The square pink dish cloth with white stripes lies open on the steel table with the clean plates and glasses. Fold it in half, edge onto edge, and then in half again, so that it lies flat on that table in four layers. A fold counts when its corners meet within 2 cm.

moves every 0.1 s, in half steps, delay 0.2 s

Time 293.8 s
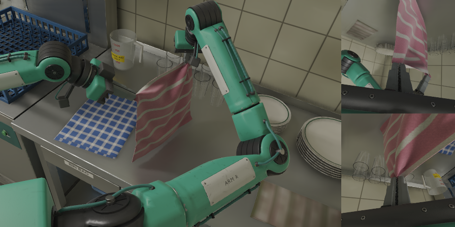C544 R523634453494589545401500488002e567639363 L485634404579557521474500597002e355620366

R422492524500484500500 L451492502500486500500
R420492525500484500500 L451494503500488500500
R425492521502484499500 L453494503500488500500
R453496511502490499500 L471496500500492500500
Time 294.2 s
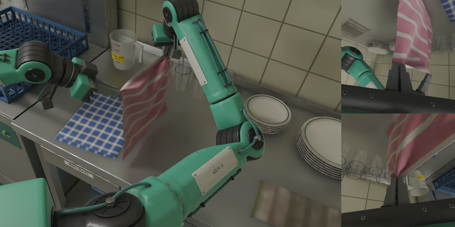C544 R506633459489589544403500475002e556642375 L474633405576557529464500593002e345617364

hold
hold
hold
hold
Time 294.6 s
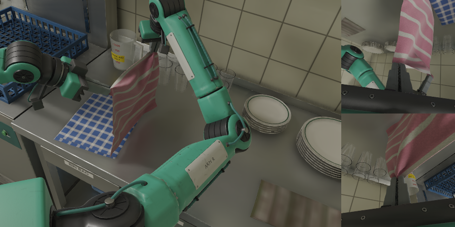C544 R498633462487589543405500470002e549642381 L469633406575557533460500592002e340616362

R495496497
R495494497 L495496495
L495496495
R497496497
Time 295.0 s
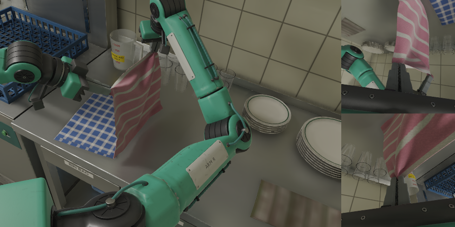C544 R498633462486589543405500470002e549643381 L469633406575557533460500592002e340616362

hold
hold
R499498496
hold
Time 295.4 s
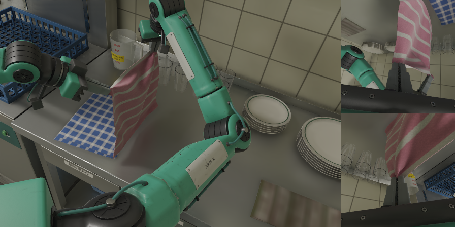C544 R498632462486589544405500470002e549642381 L469633406575557533460500592002e339616362

L499498496
hold
hold
hold
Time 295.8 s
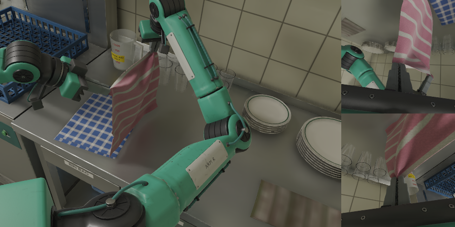C544 R498632461486589544405500470002e549642381 L469633406575557533460500592002e339616362

R455496519 L457498518
R413496539e428494554 L413498539
R391498548e416490557 L391498550
R408502541e429494543 L408502543
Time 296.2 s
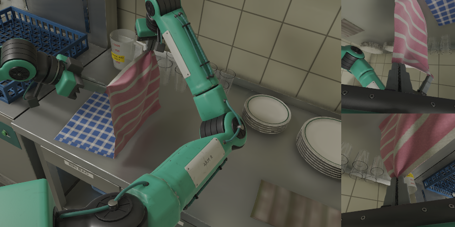C544 R492632465486589543405500470002e545642384 L464632409575558533460500592002e337617361

R481524505 L481524507
R554548472 L552550471
R586564457 L585566455e545514518
R582570458 L580570459e549518519
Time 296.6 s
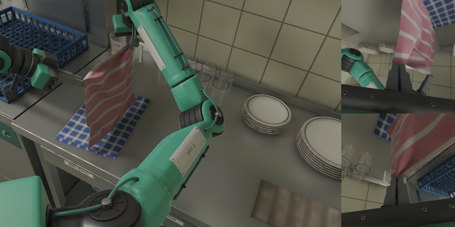C544 R480637470487589543405501470002e534642391 L451637415575557532460501592002e327622358

R577552457 L575552458
R582530452498500501500 L582532452
R591512447 L590514445
R597500447 L595502446
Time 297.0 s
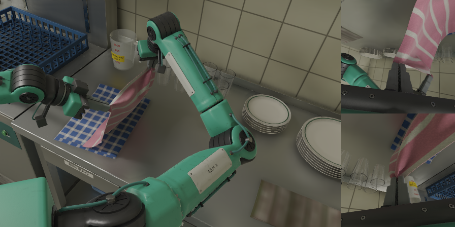C544 R499650461486589544405500470002e553648376 L470650406575557533460500592002e337625362

R592498451 L590500450
R583504456 L581502454
R570514461498500499500 L568512462501498498500
R561522464496500499500e521468463 L559524467e559516502
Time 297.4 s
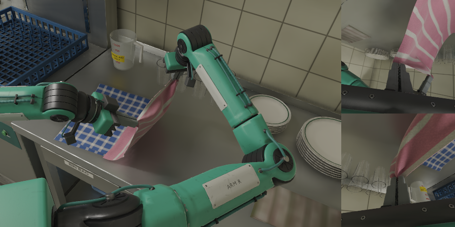C544 R519651450486589544405500470002e570642357 L491651395575558533460500592002e355626366

R551532469493500498500e531432441 L550534471501500498500
R548546472493500498500e526410447 L546544472
R542546473493500498500e514438463 L540548472501500498500
R537556477491500496500e507474479 L535556478501500498500
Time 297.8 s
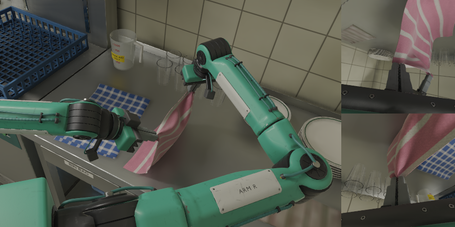C544 R532657444488591540405500470002e579628342 L504658388576556533460500592002e368629366

R531554483491500496500e503484489 L527554484501500498500
R523556485491500496500e501498498 L521556486
R509550489491500496500 L508552491
R493546498489500497500 L494546500499500502500
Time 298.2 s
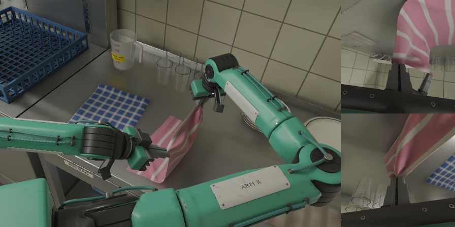C544 R540670440489594534405500470002e581618336 L512670384576555534460500591002e375638365

R476546509486500496500 L474544510496500507500
R459542518486500494500 L459540518495500512500
R452538522488500495500 L452540522495500512500
R450536522488500495500 L450538522495500512500
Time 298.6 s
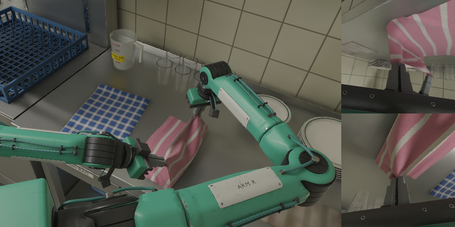C544 R536682442492597523405500469002e578632344 L508682386574560532460500591002e374643365

R452534520488500495500 L452536520494500514500
R457530516490500494500 L457532518495500512500
R474516510493500496500 L474518510498500507500
R490502501498500499500
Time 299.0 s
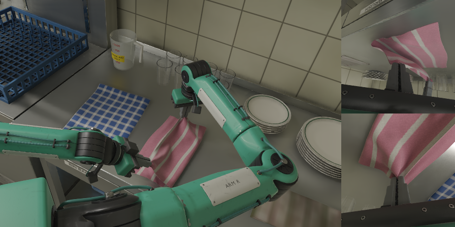C544 R527690446495599515405500470002e571645353 L499690391568567530460500592002e369642365

hold
hold
hold
hold
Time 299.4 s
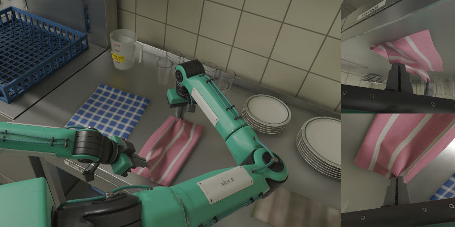C544 R525691447496599513405500470002e568649357 L497691391567568530460500592002e368641365

R501498498
R504500499 L501498498
Le509492502
L499498498
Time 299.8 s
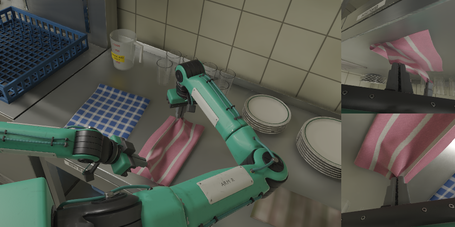C544 R525691447496599513405500470002e568649357 L497691392567568530460500592002e368641365

hold
hold
R488510510496500499500 L487510506499500502500
R479524521489502497500 L477522515497500505500
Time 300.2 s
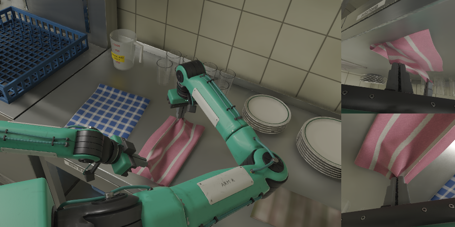C544 R526692447496599513405500470002e568649357 L497692392567568530460500592002e368640365

R474530526486502496500 L471528521497500505500
R474528526488502495500 L470528519499500504500
R478526519490502494500 L476524511499500504500
R483524513493502496500 L481522507
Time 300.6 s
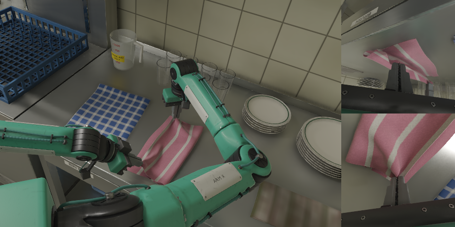C544 R522697452498600505404499471002e561655364 L492697396565571528460500592002e366641365

R490522507 L487522506
R492520502 L492520502
R496510499 L495512497
hold
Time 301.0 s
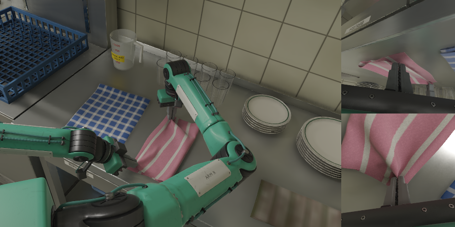C544 R519703455500600500404500472002e554659370 L489702398564572528460500592002e364643365

hold
R499498498
hold
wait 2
L499496496
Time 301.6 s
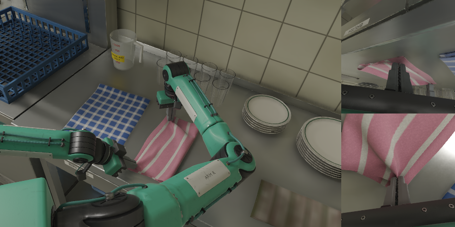C544 R518704456500600500404500472002e554660370 L488703398564572528460500592002e364644365

hold
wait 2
R495498504 L496500499
R490498509500500500513 L494500500500500500513
R491500507 L494500500
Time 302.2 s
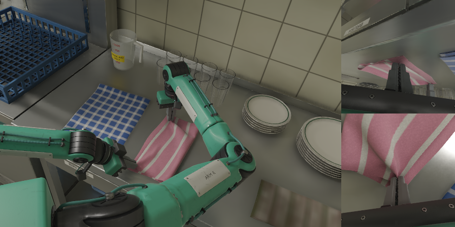C544 R518704456500600500404500472002e554660370 L489703398564572528460500592002e364644365

R498500501500500500528 L495500497498500501523
L499498496
R499494496
L499494498
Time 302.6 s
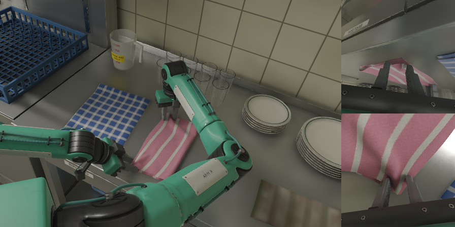C544 R517705457500600500404500472030e552660372 L488704398564572528460500592030e363644365

R498488499 L498490499
R499470496 L497472497
R500450492500498500504 L495452495e495466505
R502446479500488500500 L477448494
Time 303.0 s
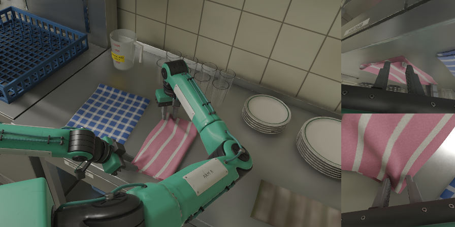C544 R517703457500600500404500472030e552660372 L488702398563572528460500592031e363644365

R504452462499478498503 L460458493
R504456447500472500500 L445466491
R505460438500468500503 L437472489
R508464433500464500500 L432474488
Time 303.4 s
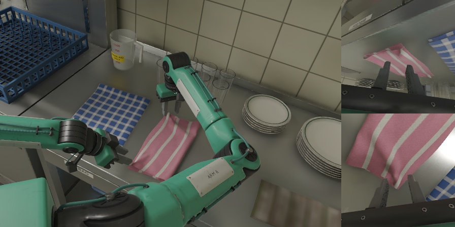C544 R518692451500600500408500461037e556656370 L482693397563572528460500592031e358637365

R508464433500464500503 L434474488e438480488
R507464436500464500500 L432474488e438474486
R507464436498464501503e537460461 L432476488e439478484
R506464434498464501500 L435478489500500500500e441482481
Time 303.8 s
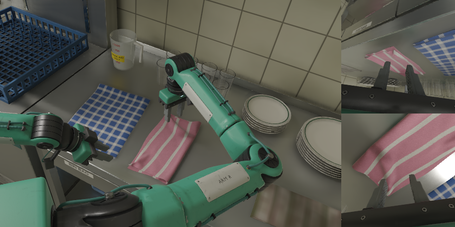C544 R519684437501600501422501438043e566649361 L467687395564572528460500592031e343633363

R506462434499464502503 L435474489
R507466436499464502500 L434476488
R508464440500468500500e527438457 L437474489
R504478462500480500500e515460473 L462486492
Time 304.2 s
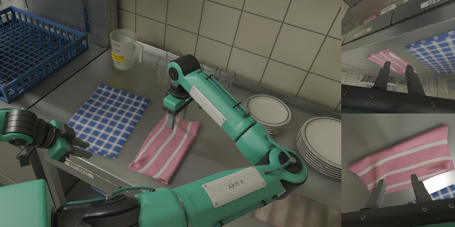C544 R521677423500600500442500419049e574640351 L452682393564572528460500591031e329628359

R500492485 L488496495
hold
L500500500
R498500499
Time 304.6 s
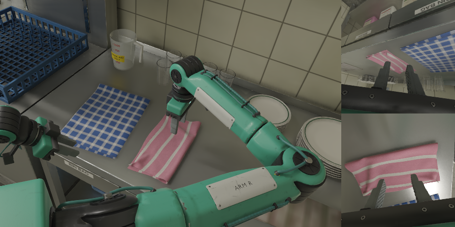C544 R521674417500600500453500412049e578631344 L446679392564572528460500591031e321625355

R492524502
R488550510
R485562515 L499498498
R483564515
